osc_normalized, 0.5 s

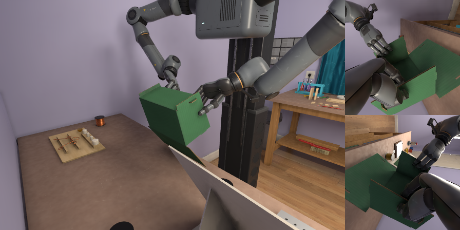R 349 -92 234, 81 4 -58, -4 100 0, 0, tips 17 42 122, 24 55 123, 6 55 124, -13 56 121. L 339 126 234, 81 3 -59, -4 100 1, 0, tips 17 -39 123, 24 -52 123, 6 -52 123, -13 -52 121. Base. Camera 780 574 445, -56 -76 -34, -80 60 -2

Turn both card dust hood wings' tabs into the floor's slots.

[-0.056, 0.001, -0.005, 0.009, -0.171, 0.008, 1.00, 0.000, 0.000, 0.000, 0.000, 0.000, 0.000, 0.000, 0.000, 0.000, 0.000, 0.000, 0.000, -0.040, 0.006, 0.000, 0.000, -0.164, 0.001, 1.00, 0.000, 0.000, 0.000, 0.000, 0.000, 0.000, 0.000, 0.000, 0.000, 0.000, 0.000, 0.000, 0.000, 0.000, 0.000]
